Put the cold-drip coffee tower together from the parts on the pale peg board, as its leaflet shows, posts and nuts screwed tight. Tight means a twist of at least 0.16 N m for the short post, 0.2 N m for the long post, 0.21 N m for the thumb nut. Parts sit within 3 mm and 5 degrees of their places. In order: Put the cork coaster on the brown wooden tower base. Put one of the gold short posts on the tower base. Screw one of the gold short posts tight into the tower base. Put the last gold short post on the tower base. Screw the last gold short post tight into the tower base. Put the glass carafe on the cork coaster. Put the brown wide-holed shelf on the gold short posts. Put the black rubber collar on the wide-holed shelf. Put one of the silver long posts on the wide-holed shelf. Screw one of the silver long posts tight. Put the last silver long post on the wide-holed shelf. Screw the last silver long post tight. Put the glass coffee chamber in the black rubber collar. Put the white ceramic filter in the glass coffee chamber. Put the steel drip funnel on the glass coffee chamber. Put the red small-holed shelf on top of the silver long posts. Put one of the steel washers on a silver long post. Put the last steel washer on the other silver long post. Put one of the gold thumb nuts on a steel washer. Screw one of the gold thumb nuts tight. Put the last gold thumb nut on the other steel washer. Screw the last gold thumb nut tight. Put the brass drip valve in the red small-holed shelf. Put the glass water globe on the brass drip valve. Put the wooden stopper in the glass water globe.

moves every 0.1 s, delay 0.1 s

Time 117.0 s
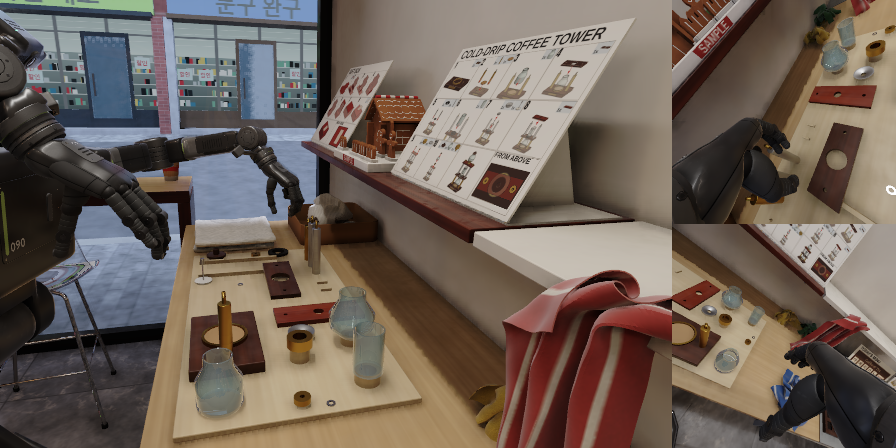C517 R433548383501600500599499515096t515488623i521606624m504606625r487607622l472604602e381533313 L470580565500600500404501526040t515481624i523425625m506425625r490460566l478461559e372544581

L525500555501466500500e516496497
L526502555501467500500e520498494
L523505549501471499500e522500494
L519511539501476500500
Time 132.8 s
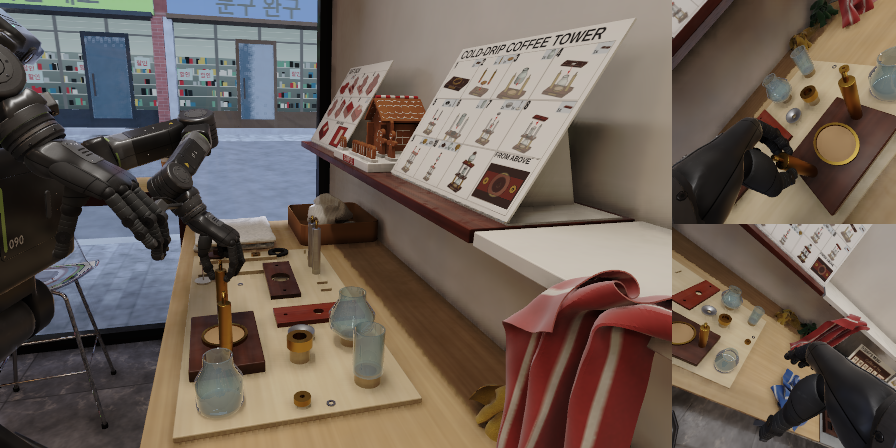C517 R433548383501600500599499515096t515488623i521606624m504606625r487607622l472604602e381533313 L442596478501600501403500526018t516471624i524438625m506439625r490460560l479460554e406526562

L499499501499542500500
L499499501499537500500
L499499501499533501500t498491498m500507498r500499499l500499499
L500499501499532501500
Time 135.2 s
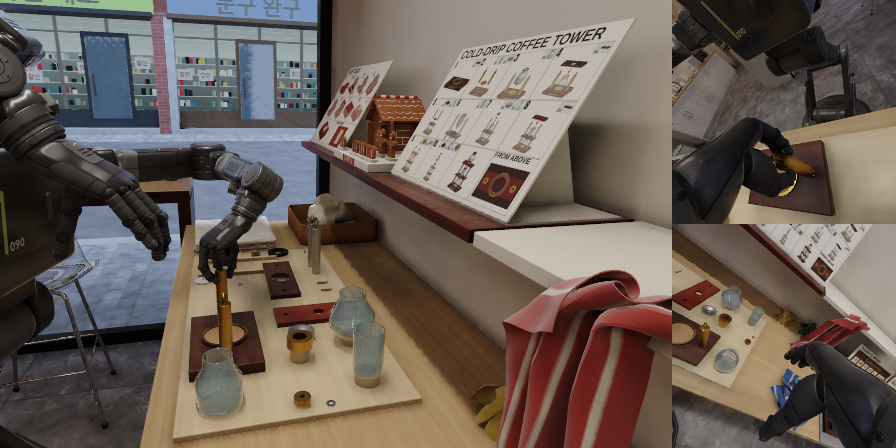C517 R434548383501600500599499515096t515488623i521606624m504606625r487607622l472604602e381533313 L442596478501600500563500577020t514473624i524438625m506437626r490458556l478458551e413544558

L499499501499442500500t501502500i500498500m500498500e464491531
L500498500499448500500t500505500i500495500m500495499r500500501l500500501e469485525
L500498500498456499500t500502500i500494500m500494499r500500503l500501504
L500499500499459499500t500501500m500496499r500501503l500501503
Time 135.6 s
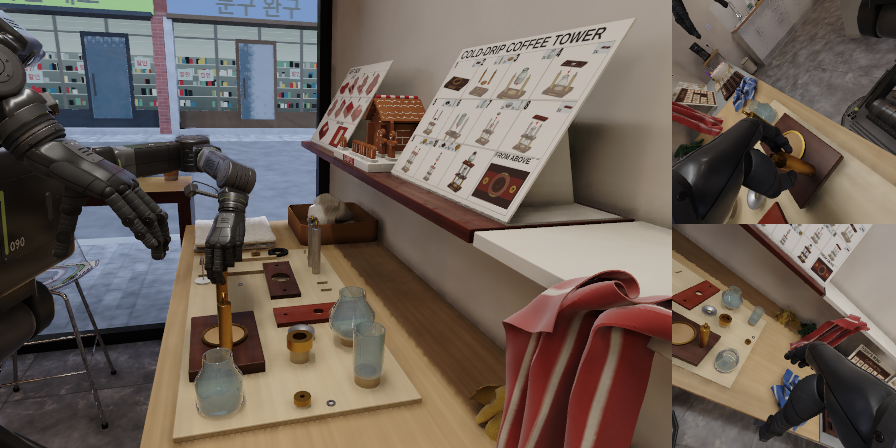C517 R433548383501600500599499515096t515488623i521606624m504606625r487607622l472604602e381533313 L442596479500600501490499599028t515476624i524433625m506432625r490458557l478458551e401540568

L499498500499462500500i500499500m500499500r500502507l501502505
L499499500500463500500l500500503
L499499500500462500500r500500504l500500503e501504500
L500499500500460500500r500500502
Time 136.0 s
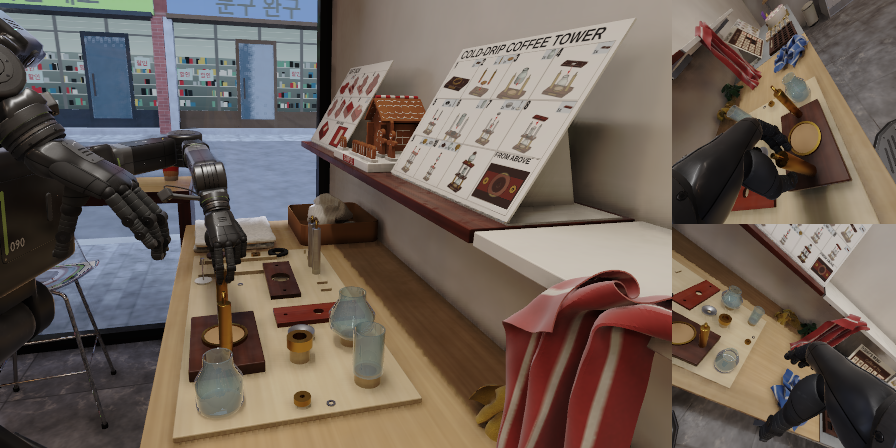C517 R433548383501600500599499515096t515488623i521606624m504606625r487607622l472604602e381533313 L442597479501600501438500579030t515476624i524431625m506430625r490460564l478460557e398539570

L501499500500457500500r500500502l501500501
L501499500500454499500l501500501
L501499500500450499500e538499469
L501499500500446500500t500499500i500501500m501501500l501501502
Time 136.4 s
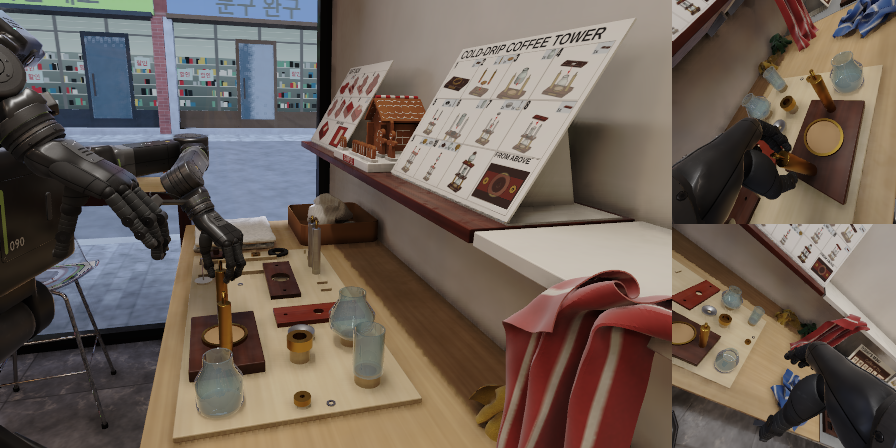C517 R433548383501600500599499515096t515488623i521606624m504606625r487607622l472604602e381533313 L442596479501600500403500526030t515476624i524431625m506430625r490460566l478460558e409540562

L500499500500442500500t500495500i500504500m501505500e548498446
L499500499501440500500l500501501e544486443
L499500500501439501500t500496500i500504500m500505500e534464440
L500498501502440501500t500499500i500504500m500505500e523454445
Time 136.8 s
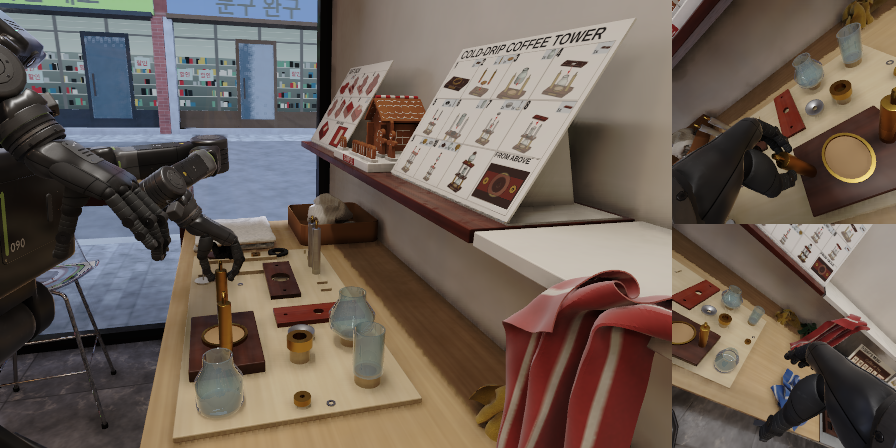C517 R434548383501600500599499515096t515488623i521606624m504606625r487607622l472604602e381533313 L442597478501600499416500445023t514472624i524435625m507435625r490460566l479461560e426533540

L500498502502452501500t501501500i500504500m500505500e513472462
L500498502501470500500i500505500m500502500
L499500502501490500500i499505500m500500499
L498500501501509501500t501494499i499500500m499503499
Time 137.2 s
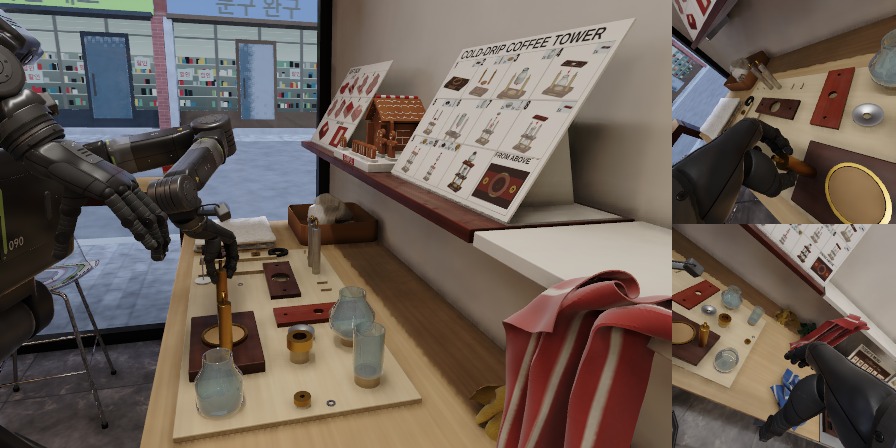C517 R434548382501600500599499515096t515488623i521606624m504606625r487607622l472604602e381533313 L442596479501600500461501408021t515474625i524439625m507438626r490460566l478461560e429527530

L498499500500531501500t500489498i499501499m499505499r500500498l501500498
L499499500500549501500t500490498m500504499r500500497e485492530
L499499501500558500500t499491498i499504498m500504498l501500497
L499499501500560500500t499491498m500505498r500500497e469498551
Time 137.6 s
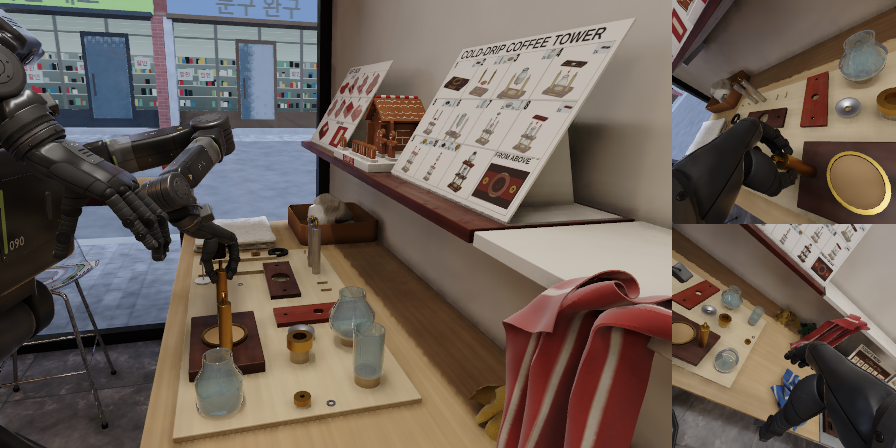C517 R433548382501600500599499515096t515488623i521606624m504606625r487607622l472604602e381533313 L442597478500600501420500439019t516472624i524438625m506438626r490460564l479461558e424525541

L499499501500559500500t498490498i499505499r500500497l501500497e461500555
L499499501499559500500t498489497m500506498r500500497
L498499501499553500500r500500497l500499498
L498499501499547499500i499506498r500499497l500500498e464506532
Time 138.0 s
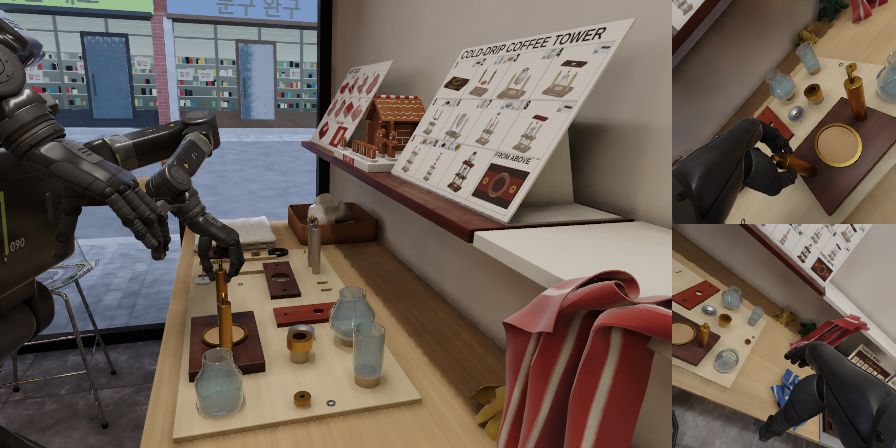C517 R433548383501600500599499515096t515488623i521606624m504606625r487607622l472604602e381533313 L442596478500600501402500521018t516471624i523438626m506438626r490460561l479461555e407527561

L499500501499543500500l500500498
L499499501499539500500
L499499501499535500500m500507497r500499498l500499499
L499499501500533501500
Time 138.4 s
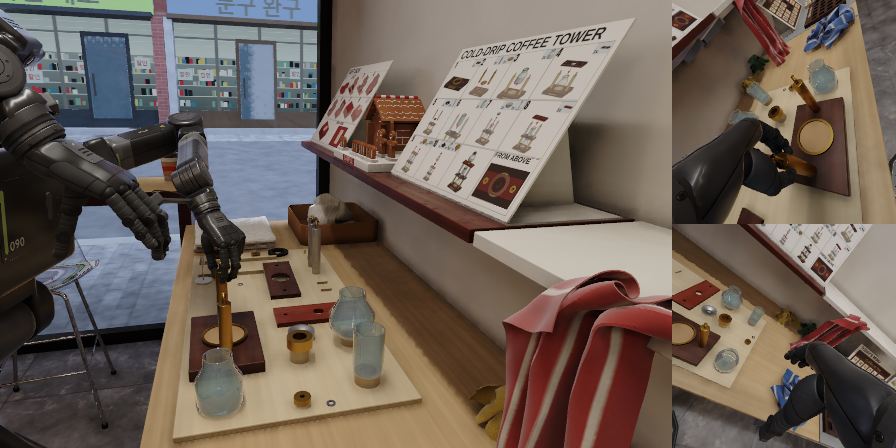C517 R433548383501600500599499515096t515488623i521606624m504606625r487607622l472604602e381533313 L442596478501600501432500573018t515471624i523438625m506438626r490459558l479461553e399527568

L500499501500532501500
L500499501499533501500t498491497r500499499l500499499e505520501
Re501499500 L499499500499535501500e509532501
L499498501499536501500e512534497
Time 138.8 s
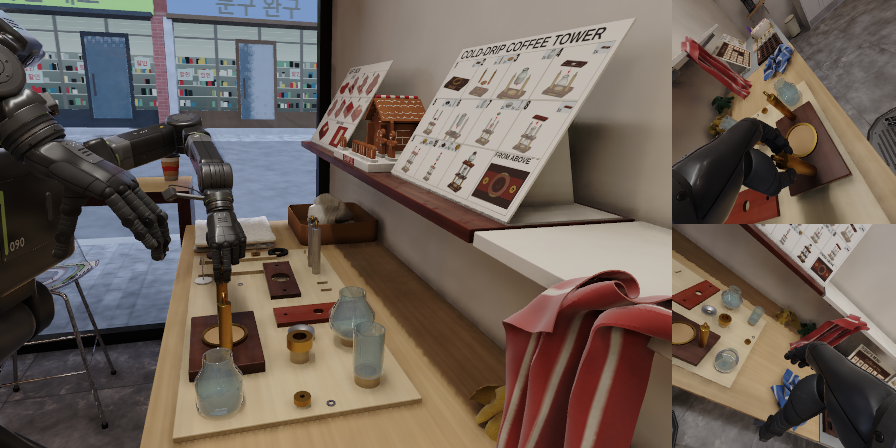C517 R433549383501600500599499515096t515488623i521606624m504606625r487607622l472604602e381533313 L442597478501600500474500597018t514471624i523438625m506438625r490458556l478459551e401534568

L500499501500543501500e521528487
L499499501500553500500
L499499501500559501500
L499499501500560501500e538505462
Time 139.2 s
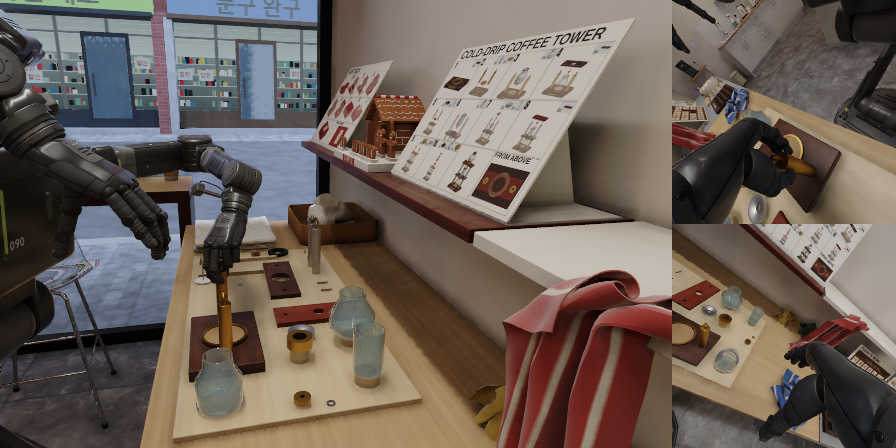C517 R433548383501600500599499515096t515488623i521606624m504606625r487607622l472604602e380533313 L442596478501600500541500591018t513471624i523438625m506438626r490458556l478459551e412543559

L499498501500548500500
L499498501500532500500t500491498i500504499r499499499l500499500
L499499501500516500500
L499499501501505500500t500493499i500503499m500506498
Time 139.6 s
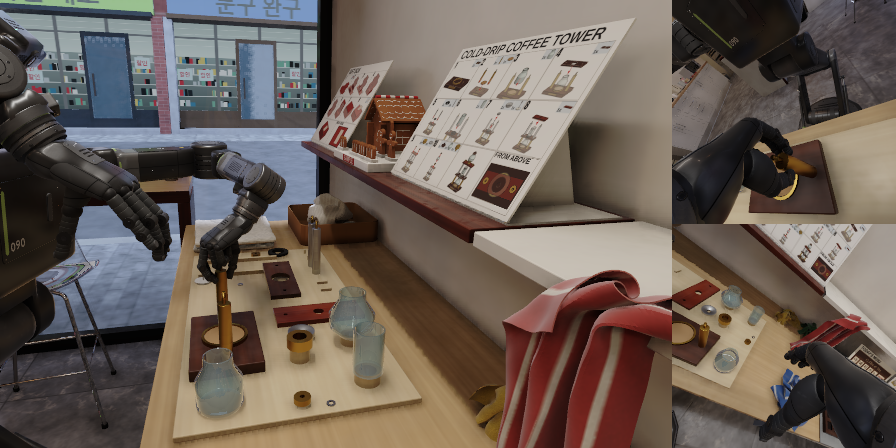C517 R434548383501600500599499515096t515488623i521606624m504606625r487607622l472604602e381533313 L442596478500600499586501550018t513471624i524439625m506438625r490457556l478458551e421544549

L499499501501501500500
hold
Lt501493499m500505498r500500501
L499499501500494500500t500497499i500501500m500502499r500500501
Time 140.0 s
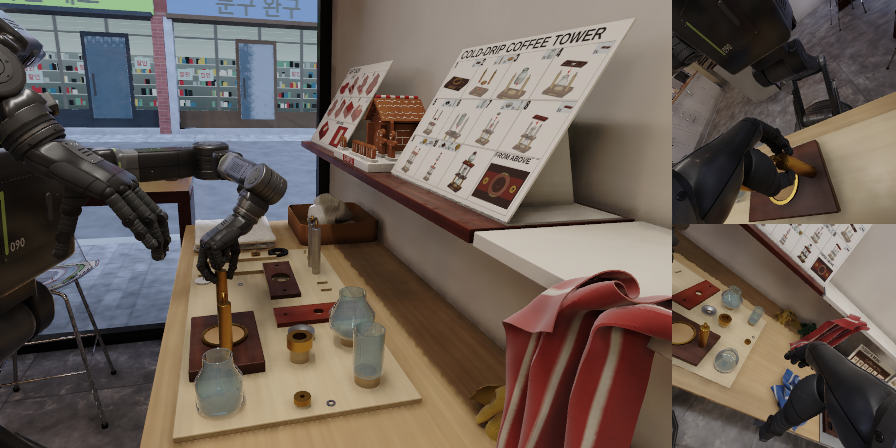C517 R434548383501600500599499515096t515488623i521606624m504606625r487607622l472604602e381533313 L442596478500600500587500549018t513472624i524439625m506438626r490457556l478458551e421543549

L499499501500486500500t500501500i500499500m500499500r500500499
L500499501500470500500t500501500r500500499e483497521
L500499501500453499500t501502500i500498500m500499500
L500499501499443499500t500502500i500498500m500498500
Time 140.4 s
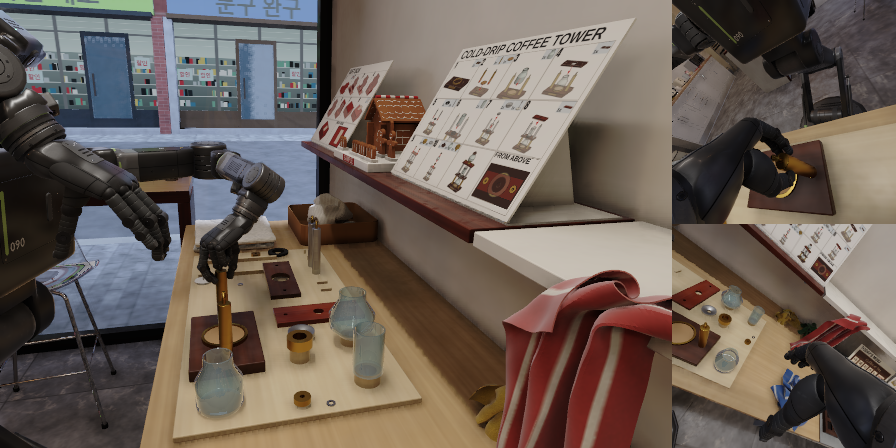C517 R434548383501600500599499515096t515488623i521606624m504606625r487607622l472604602e381533313 L442596478500600500568500574022t513473624i524437625m507436626r490457556l478458551e414543557

L499499501499442499500t500504500i500496500m500497500e462492535
L499498500499447500500t501502500i499494500m500494499r500500503l501502503e468486526
L500498499499454500500r500501504l500501503
L500498499499459499500t502500500i500498500m500498500r500502507l500501504e482488511
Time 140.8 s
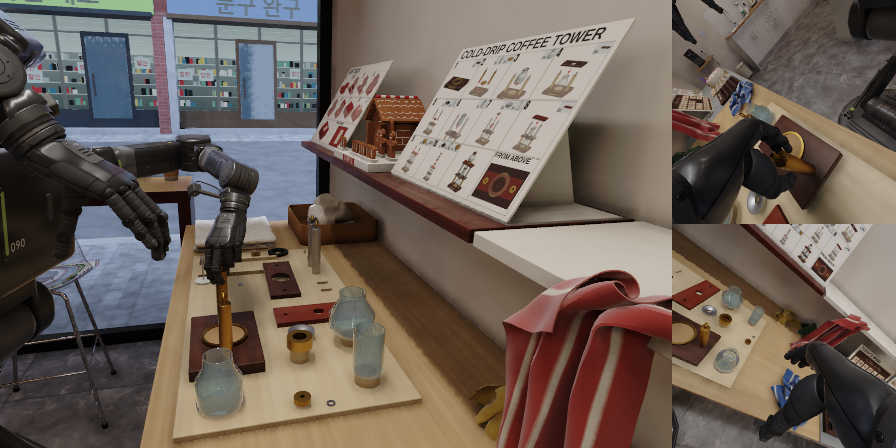C517 R433548383501600500599499515096t515488623i521606624m504606625r487607622l472604602e381533313 L442596479500600500494500600030t513476624i524432625m507431625r490457557l478459553e402539568

L499499500499461499500r500501504
L499499500499462500500r500499503l501502504
L499500500500463500500r500500502e499505502
L499499500500462500500r500500502l501501503
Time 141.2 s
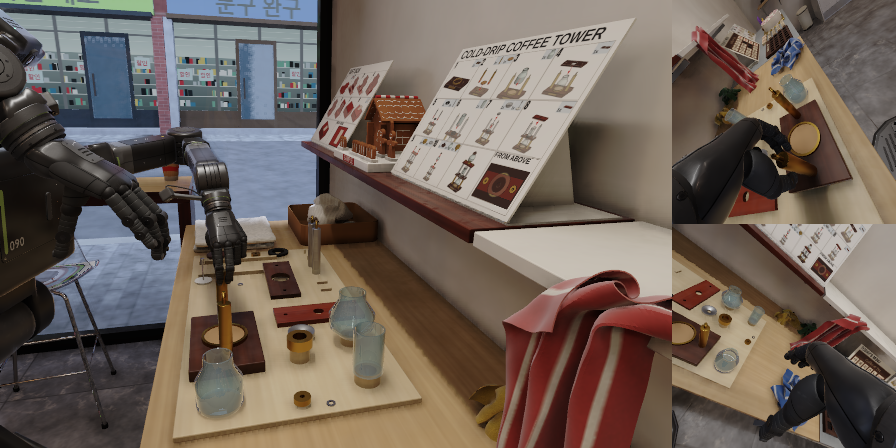C517 R433548383501600500599499515096t515488623i521606624m504606625r487607622l472604602e380533313 L442597479500600500442500581031t515476624i524431625m507430626r490458563l478461557e398537570

L500499500500459500500
L501498500500457499500r500501501
L501499500500452499500r500501501l500500501
L501500500500447500500e544497460
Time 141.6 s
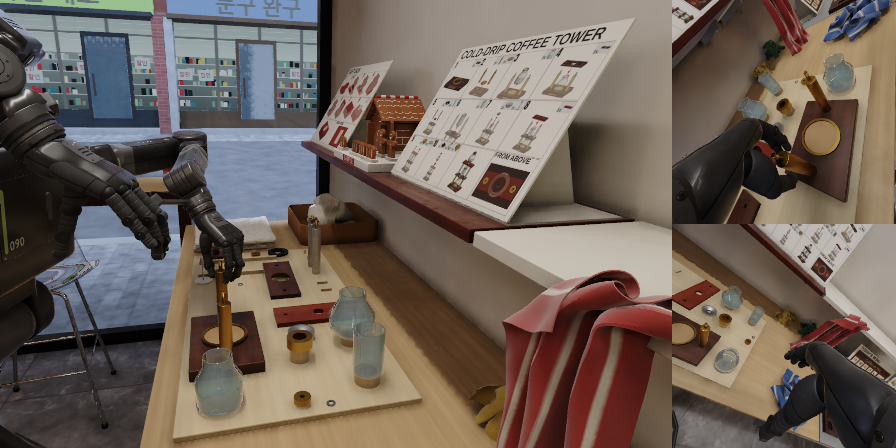C517 R433548383501600500599499515096t515488623i521606624m504606625r487607622l472604602e380533313 L442596479501600500406501533031t515476624i524431625m507430626r490459565l479461559e407539563

L500500500500443500500t500495500i500505500m500506500r500500501
L500499500501441500500e545492445
L499499500501440501500t500495500i500505500m500506499e537473439
L499499501501439501500t501500500i500505500m500506500e526453440
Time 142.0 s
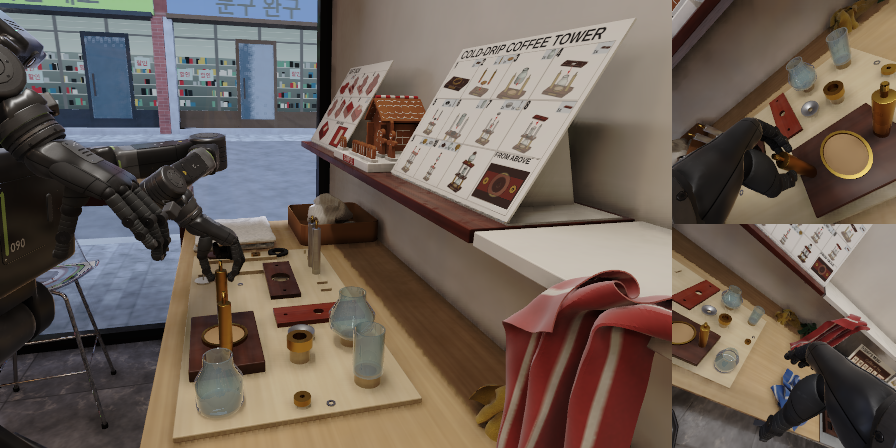C517 R434548383501600500599499515096t515488623i521606624m504606625r487607622l472604602e381533313 L442596478501600499412500453023t515473625i524435625m507435626r490459566l478461560e425534542

L499499502502446500500t500501500i500505500m500506500e516462453
L500497501502462500500t500499500i499501500m500501500
L499499501501482501500t501492498i499501499m499501498r500500499l501500499
L498499501500502501500t501488497i499502499m499504497r500500497l501500497
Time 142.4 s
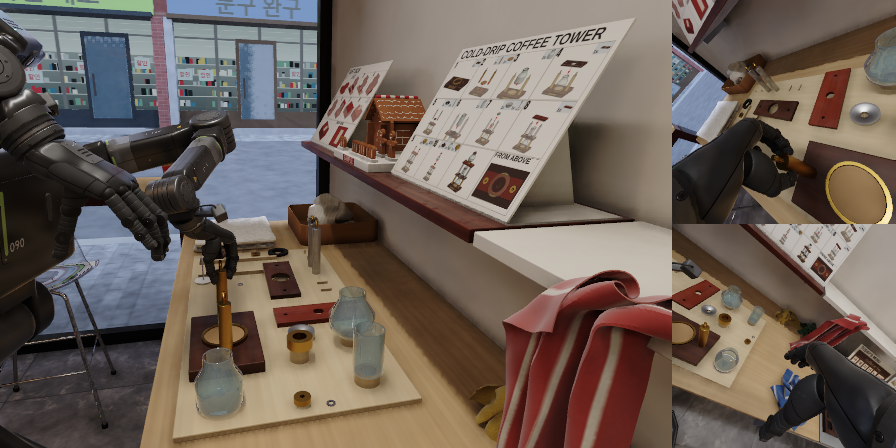C517 R434548382501600500599499515096t515488623i521606624m504606625r487607622l472604602e381533313 L442596479501600501460501408021t514473625i524438626m507437626r490459566l478461560e429525529

L499499501500522501500t501487496i499505498m499506497
L500499502500542500500t500492498i499503499m500504498r500500497l501500497e488491524
L500499502500555500500t500492498i499504499r500500497l501500497
L499498502500561500500t500490498
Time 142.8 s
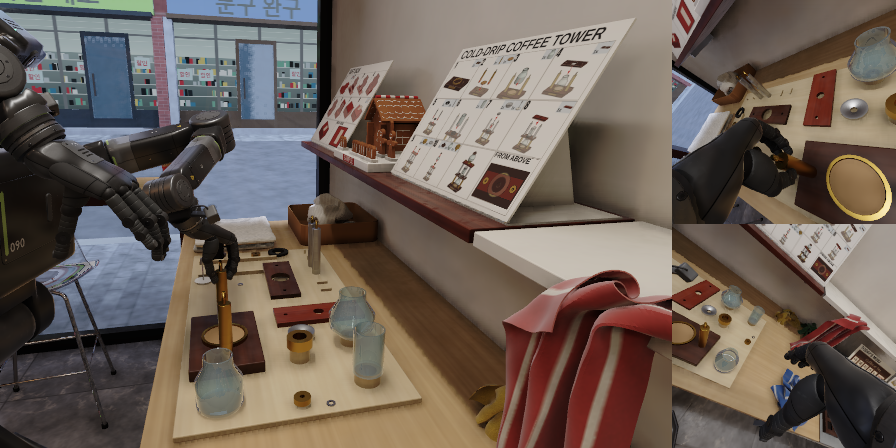C517 R433548382501600500599499515096t515488623i521606624m504606625r487607622l472604602e381533313 L442597478500600500427501432018t515472624i523438625m506438625r490460562l479461556e425523538

L499498501500561500500t499489498i500504499m500504499r500500497l500500498e463500556
L499499501500559500500t499488497i500505499l500500498
L499499501500556500500t498489497r500499497l500499498e457508547
L499499501499550499500i499505498l500499498
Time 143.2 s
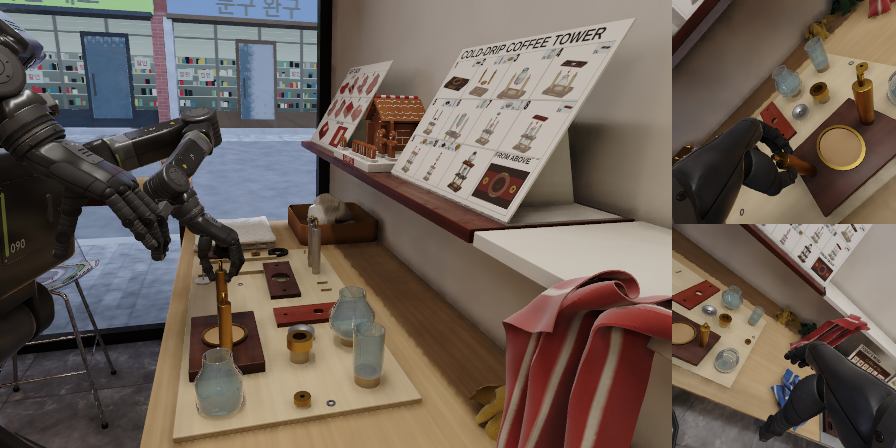C517 R433548383501600500599499515096t515488623i521606624m504606625r487607622l472604602e381533313 L442597478500600501401500512018t516471624i524438625m506438625r490460559l479461553e409524559

L499500501499545500500m500505498r500499498
L499500502500541500500e478500516
L500500501499536500500r500499499l500499499
L500500501499533500500
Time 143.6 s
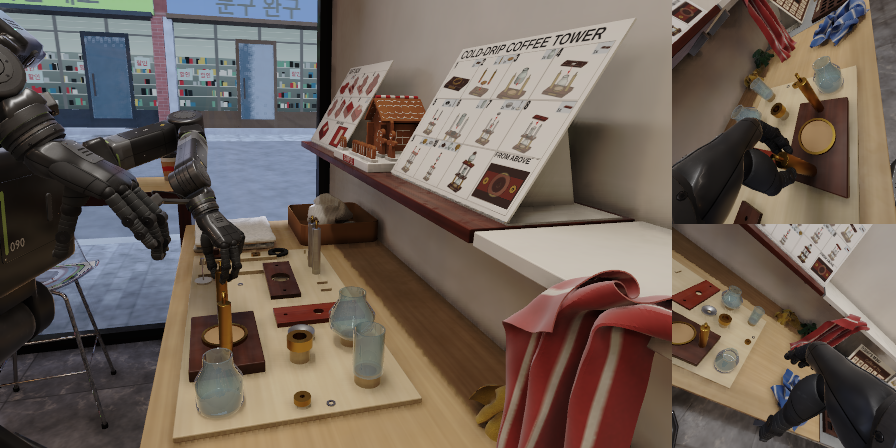C517 R433548383501600500599499515096t515488623i521606624m504606625r487607622l472604602e380533313 L442597478501600501428500569018t515470624i524437625m506437625r490459557l479460552e399525567

L500499501499531500500e498504502
L500499501499533500500r499499499l500499500e503520502
L500499500499534500500e506531502
L500499500500535501500e511532499
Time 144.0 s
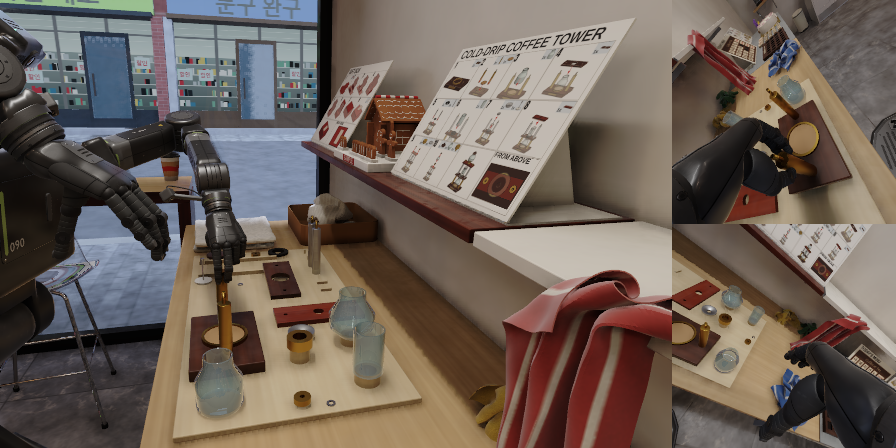C517 R433548383501600500599499515096t515488623i521606624m504606625r487607622l472604602e381533313 L442597478501600500468500595018t515470624i524437625m506437625r490458556l478459551e400532568

L500499500500539500500t498492498e517533492
L499500500500548500500e525529483
L499500501500556500500t498491498
L499499501500561500500
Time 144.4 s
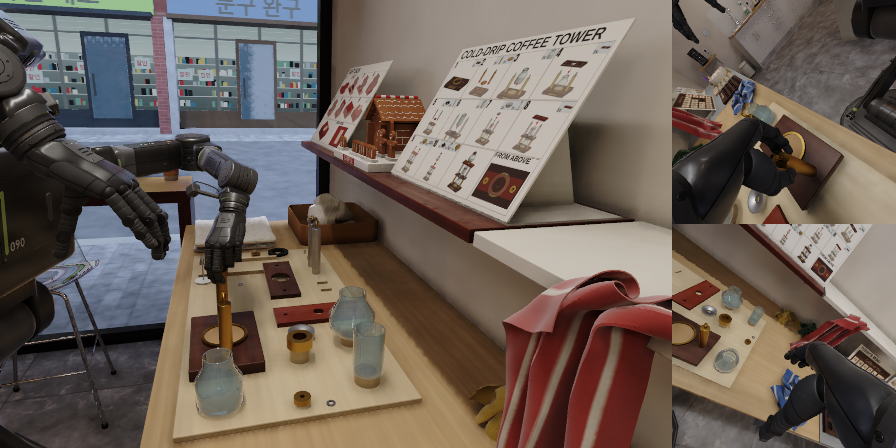C517 R433548383501600500599499515096t515488623i521606624m504606625r487607622l472604602e380533313 L442597479501600500530500595018t514470624i524438625m506437625r490457556l478458551e410543561

L499499500500556500500t499490497i499505499e535503463
L499499500500541500500t500490497
L499499501501524500500
L498499501501511500500
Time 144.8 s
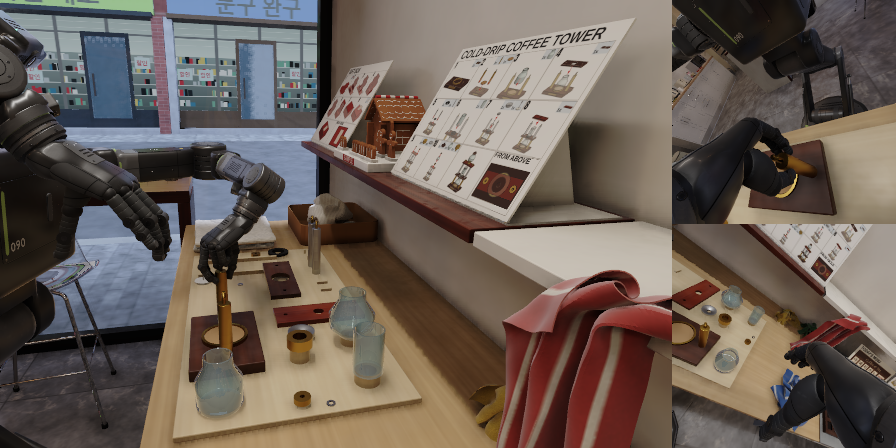C517 R434548383501600500599499515096t515488623i521606624m504606625r487607622l472604602e381533313 L442597479500600499585501553018t514471624i524438625m506438625r490457556l478458551e420544550

Lt499492498i499503499m500504498
hold
hold
L499499500500492499500t500494499i500502500m500503499
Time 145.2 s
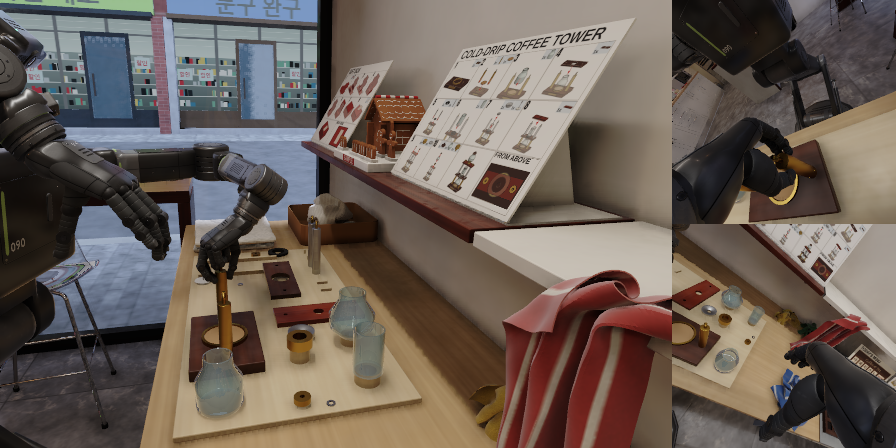C517 R434548383501600500599499515096t515488623i521606624m504606625r487607622l472604602e381533313 L442597479500600499587501548018t513471624i523438625m506438625r490457556l478458551e421544549

L499499500500481499500t500499500i500501500m500501500
L499499501500464500500t500501500i500499500m500499500e479498525
L500500501500449500500t501501500i500498500m500498500
L500499502500442500500t501502500i500498500m500498500e464494535
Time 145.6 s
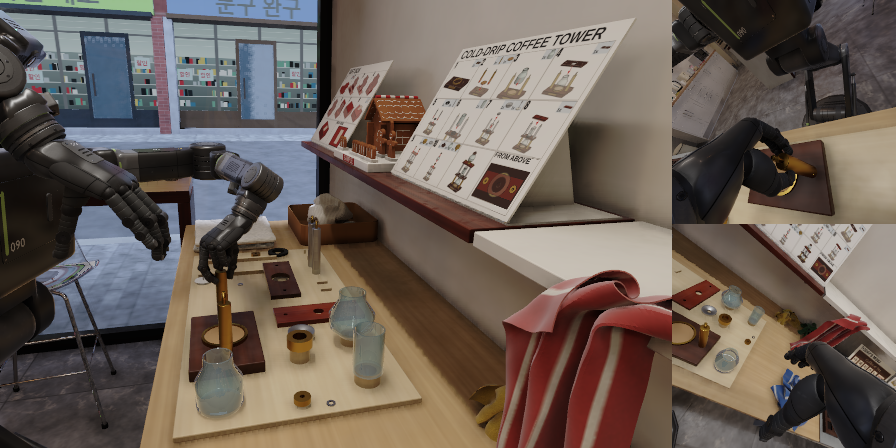C517 R434548383501600500599499515096t515488623i521606624m504606625r487607622l472604602e380533313 L442597478500600500563500578021t513473624i524437625m506436625r490457556l478458551e413544558

L500499502499443500500i500498500m500498500
L500499501499448499500t500503500i500496500m500497500e470486523
L499499500499456499500m500497500
L499498499499460499500
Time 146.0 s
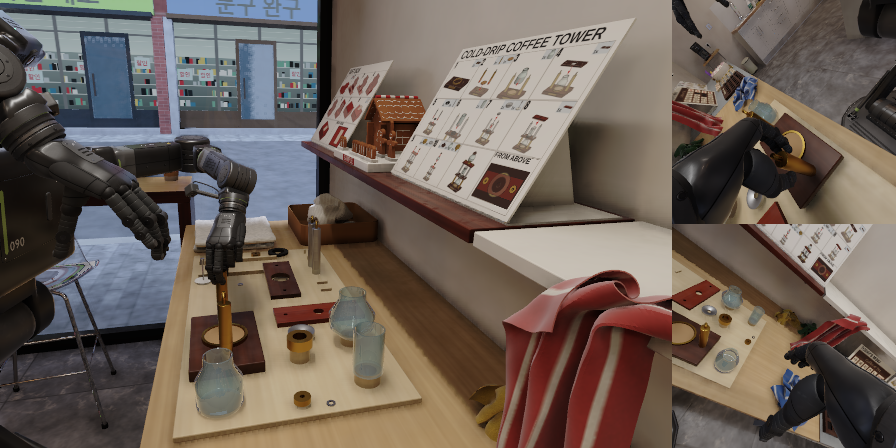C517 R433548383501600500599499515096t515488623i521606624m504606625r487607622l472604602e381533313 L442597479500600501489499599027t513475624i524433625m506433625r490457556l478458551e401539568

L500499499499462499500t501500500i500499500r500502503l500500502
L499500500500462500500i500499500r500502507l501502505
L499500500500462500500t501500500l500501503e502505499
L500499500500460500500t501500500i500499500r500500503l501502505
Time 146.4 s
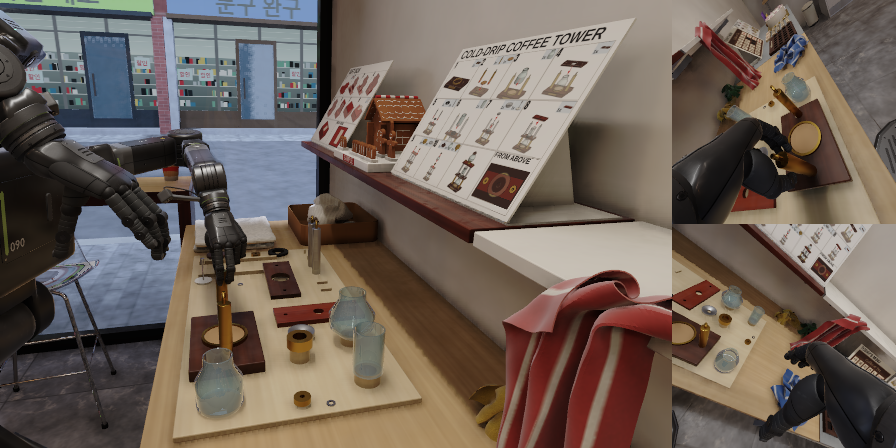C517 R433548383501600500599499515096t515488623i521606624m504606625r487607622l472604602e381533313 L442597479500600501438500578029t514476624i524432625m506431626r490459561l478460554e398538570

L501499500500458500500r500500502
L501499500500455499500r500500502
L501499500500450499500r500500502l500500502e538499469
L500499500500445500500t500498500i500502500m500502500r500500502
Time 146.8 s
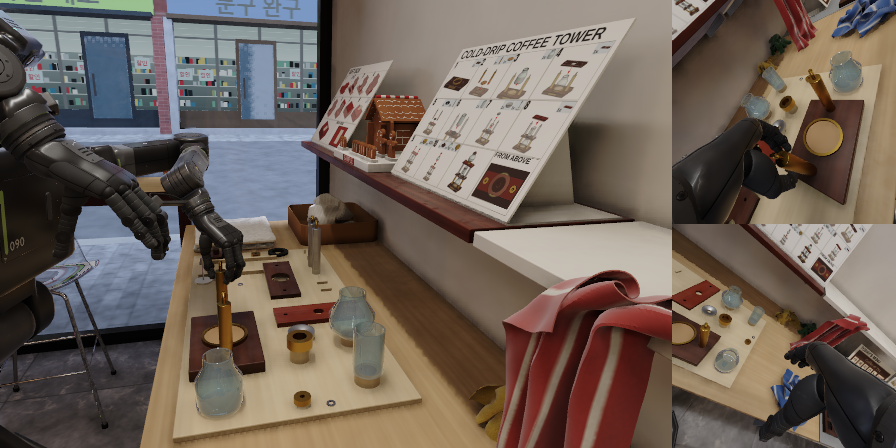C517 R433548383501600500599499515096t515488623i521606624m504606625r487607622l472604602e381533313 L442597479501600500404501527030t515476624i524431625m506431626r490459564l479461558e409540562

L500499500500441500500t500495500i500505500m500506500e548499447
L499499500501440501500t500495500i500505500e543486443
L499499500501439501500t500495500i500505500m500506500e534464441
L500498501502441500500t500498500i500505500m500506500e523457444
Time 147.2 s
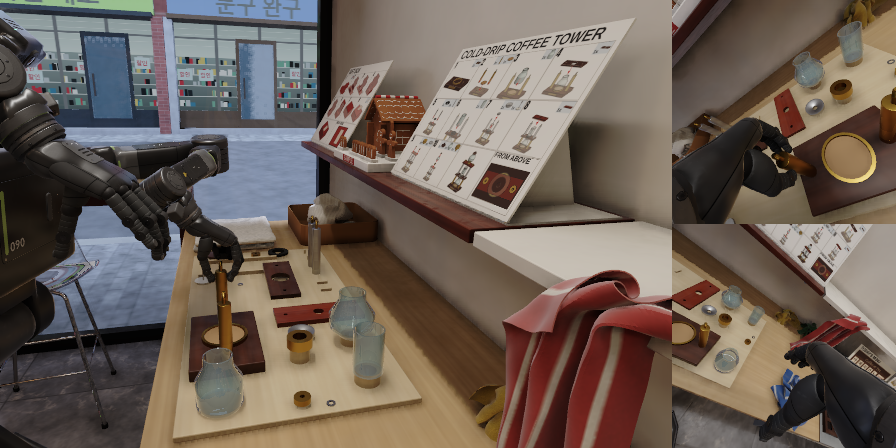C517 R434548383501600500599499515096t515488623i521606624m504606625r487607622l472604602e381533313 L442597478500600499416500445021t514472625i524435625m506436626r490459566l478461559e426533540

L499498502502452500500t501499500i500501500m500502499e513471460
L499498501501469501500t502494498i499501499m500502498
L499499501500490501500t503489497i499503499m500504498r500500497l501500498
L499500502500509501500t502486496i499505498m500506497
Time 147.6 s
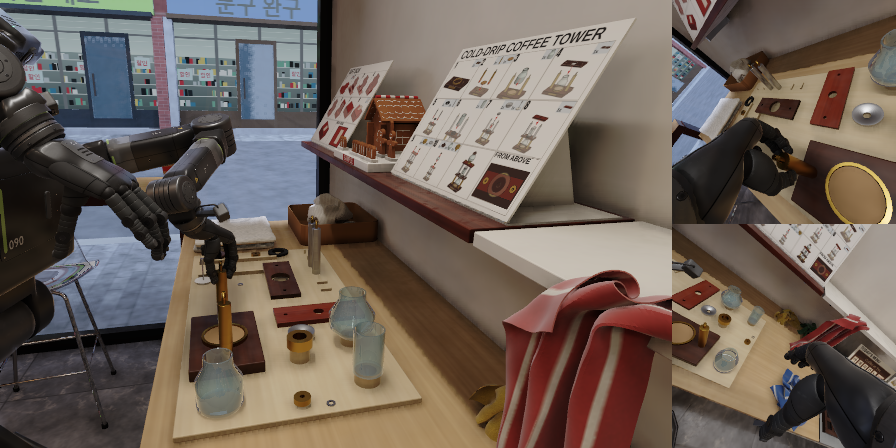C517 R433548382501600500599499515096t515488623i521606624m504606625r487607622l472604602e380532313 L442596478501600500461501408019t514472624i524437625m506437625r490459566l478461559e429527529

L500499502500531500500t502488497r500500497l501499497
L500500501500549500500t501487497r500500497e485491528
L500499501500558500500t500488497l501500498
L500499500500559500500m500505499r500500497l500500498
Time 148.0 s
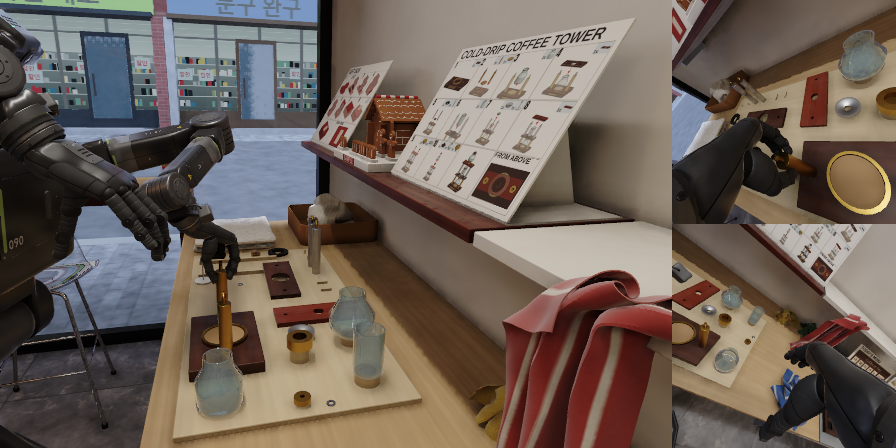C517 R433548383501600500599499515096t515488623i521606624m504606625r487607622l472604602e381533313 L442597479500600500421500439018t515471624i524438625m506438625r490459562l479460556e423524541

L500499500500560500500e462503552
L499500500500559500500r500499497l500500498
L499500500500554499500e458507544
L499500500499548499500t500487497m500505498r500499498l500499498
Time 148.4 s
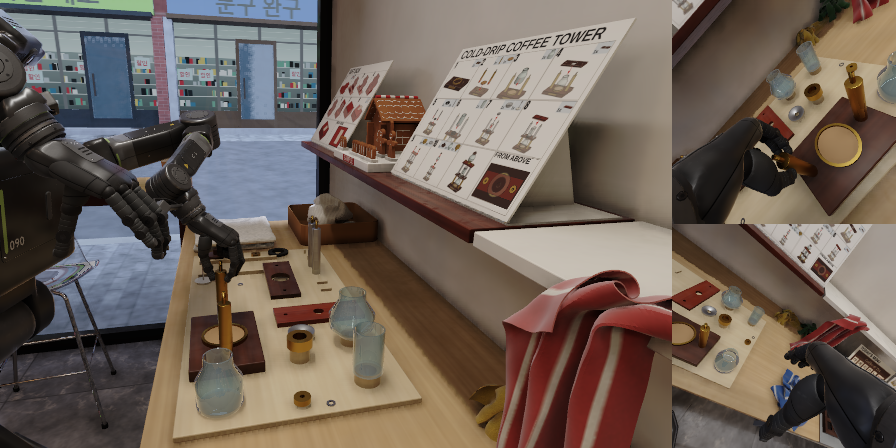C517 R433548383501600500599499515096t515488623i521606624m504606625r487607622l472604602e380533313 L442597478500600501402500521018t515471624i524437625m506438626r490459559l479460554e407526561

L499500500499544501500
L499500500499539501500e482498512
L499500500499534500500t500489497r500499499l500499499
L500500500500532500500
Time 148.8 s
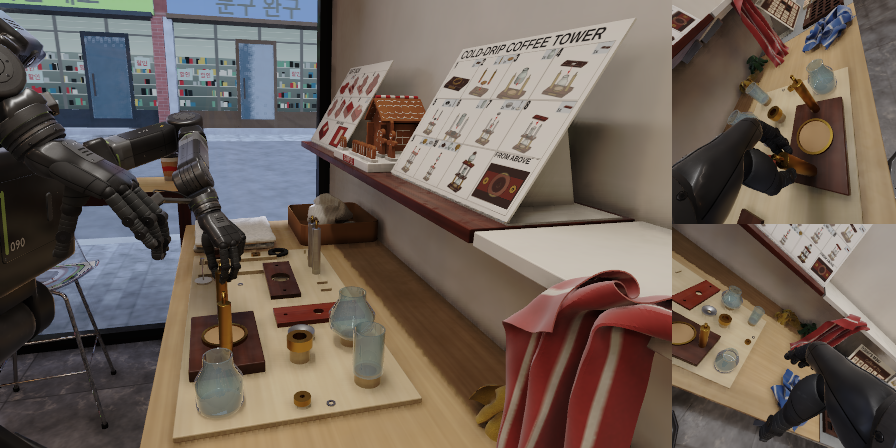C517 R433548383501600500599499515096t515488623i521606624m504606625r487607622l472604602e381533313 L442597478501600501432500573018t515470624i524437625m506437626r490458557l478459552e399526567

L500500500500532500500e501510502
L500500500500533500500e506521502
L500500500499534500500e509530499
L499500500500535500500e512532497
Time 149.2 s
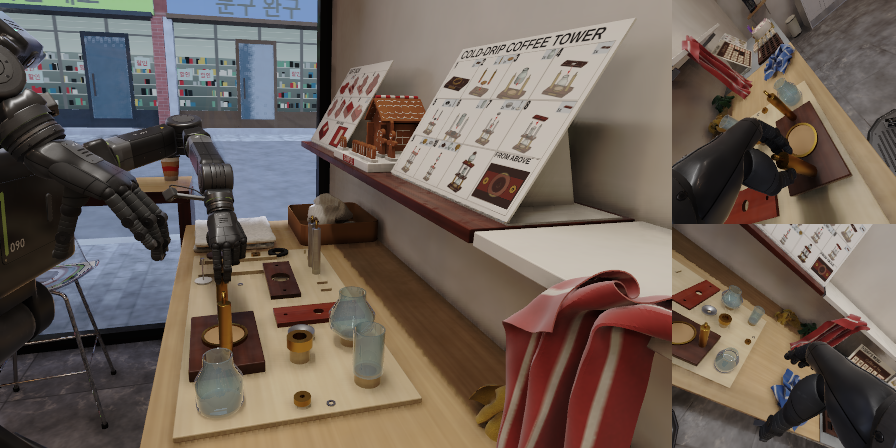C517 R433548383501600500599499515096t515488623i521606624m504606625r487607622l472604602e381533313 L442597478501600500473500596018t515471624i524437625m506438626r490458556l478458551e401533568

L499500501500542500500e520530488
L499501501501552500500
L499501500500559500500
L499500501500561500500e538506462
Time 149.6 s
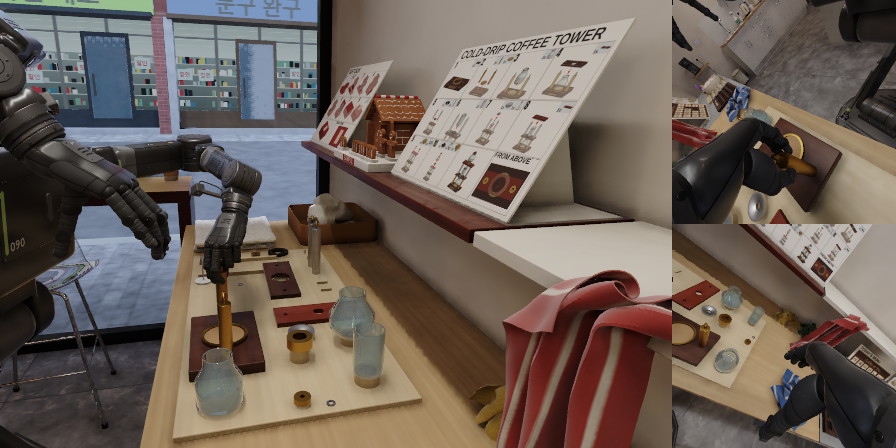C517 R433548383501600500599499515096t515488623i521606624m504606625r487607622l472604602e381533313 L442597478501600500539500592018t515470624i524437625m506438626r490458556l478458551e412542560

L499500501500550501500
L499500501501534500500
L498500501501518500500
L498500501501507500500t499488496i500504499r500499499
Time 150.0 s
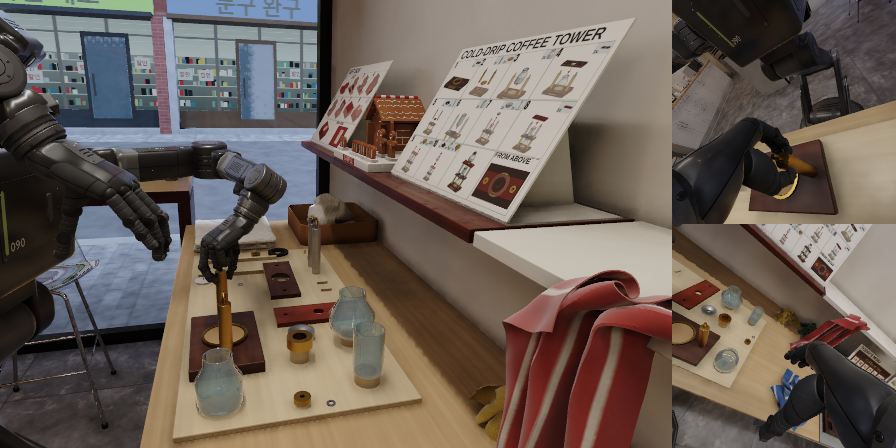C517 R434548382501600500599499515096t515488623i521606624m504606625r487607622l472604602e381533313 L442597478500600499586501551018t515471624i524437625m506438626r490458556l478458551e421543549

hold
hold
L499500501500499499500t500489497
L499499501500492499500t500495499i500501500m500503499
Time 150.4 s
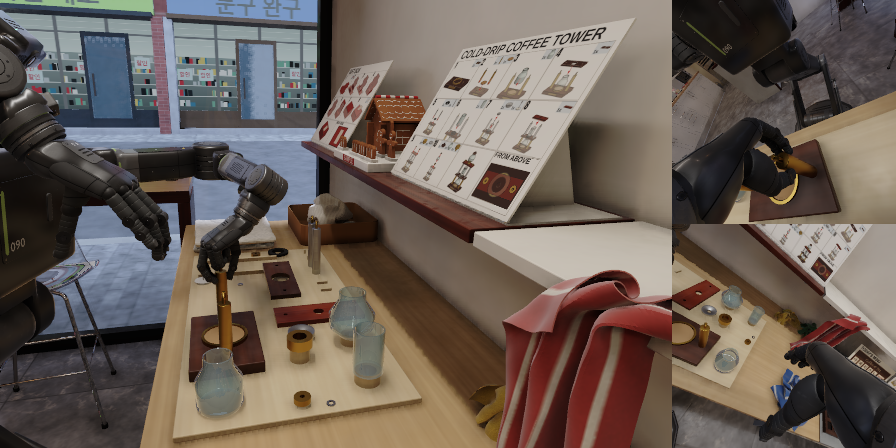C517 R434548383501600500599499515096t515488623i521606624m504606625r487607622l472604602e381533313 L442597478500600499587501549018t514471624i524438625m506438626r490457556l478458551e421543549

L499499501500482500500t501500500i500499500m500499500e491497512
L499499501500465500500t500501500
L499499501500449500500t501501500i500498500m500499500
L499499501500442499500t501502500i500498500m500498500e463494536
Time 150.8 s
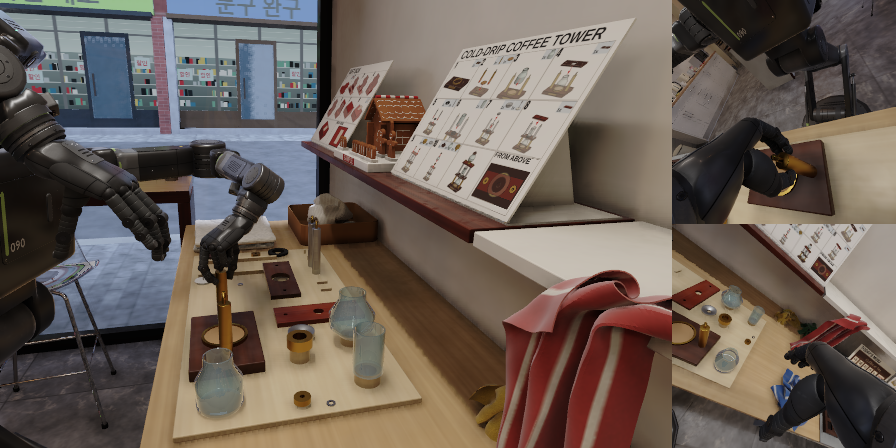C517 R434548382501600500599499515096t515488623i521606624m504606625r487607622l472604602e381533313 L442597478500600500564500577021t514472624i524437625m506436626r490457556l478458551e413543558

L500499501500442499500t501503500i500496500m500497500
L500498500499449499500t500503500m500496499e471486522
L500499499498457500500
L500498499499462499500m500497500r500501502l500500501
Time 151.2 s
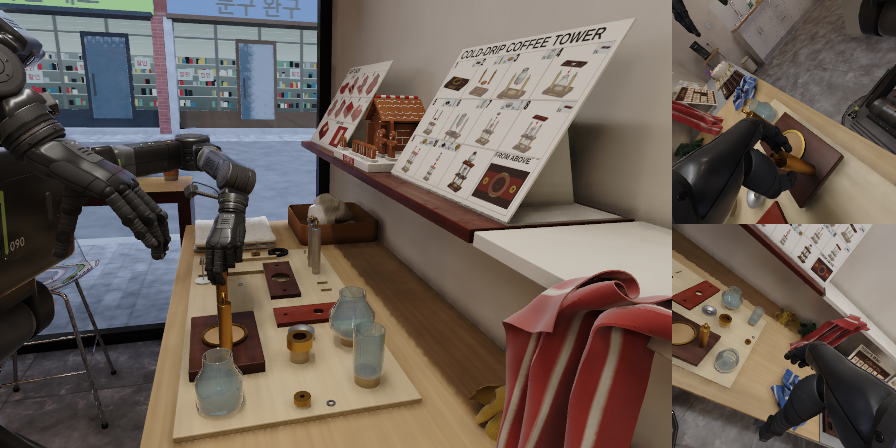C517 R433548383501600500599499515096t515488623i521606624m504606625r487607622l472604602e381533313 L442597479500600501490499599028t514475624i524433625m507432625r490457556l478458551e401538568

L500499500499463499500i500499500m500499500r500502504l501502503
L499499500500463500500t501500500r500503505l501503504
L499500500500463500500i499499500r500501506l500501504
L500499500500461500500l500500503e508505495
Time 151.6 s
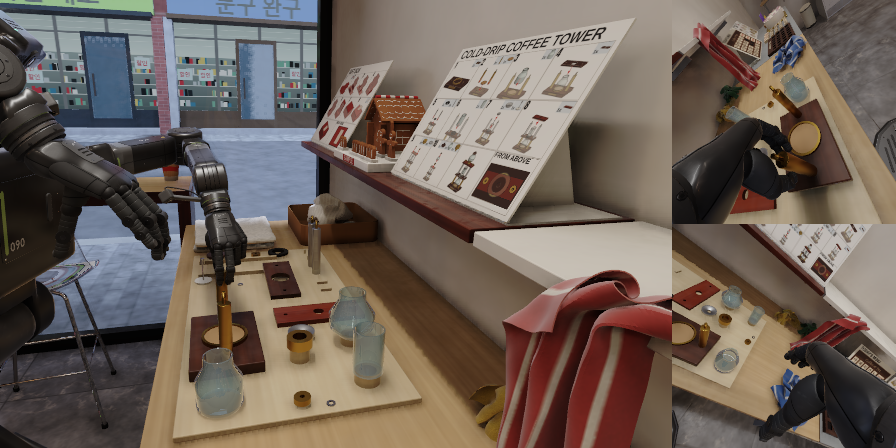C517 R433548383501600500599499515096t515488623i521606624m504606625r487607622l472604602e381533313 L442597479500600501440500580030t515476624i524432625m507431625r490460560l479461555e399536570

L500498500499458500500r500500504l501500504
L501498500499456499500
L501499500500451499500r500500502l500500502e536499472
L500500500501446500500i500499500l500500501
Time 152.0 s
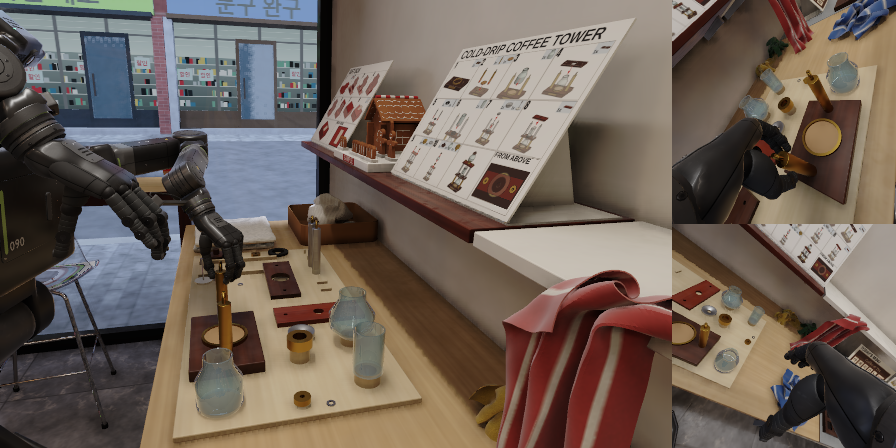C517 R433548383501600500599499515096t515488623i521606624m504606625r487607622l472604602e381533313 L442597479501600500405501530030t515476624i523431625m507431625r490460565l479461559e408538563

L500499500501442500500t500496500i500503500m500505500e549498448
L500499500500441501500e543489442
L499499500501439501500t500496500m500505500e535467441
L499499501502438501500t500499500i500503500m500505500e526466443
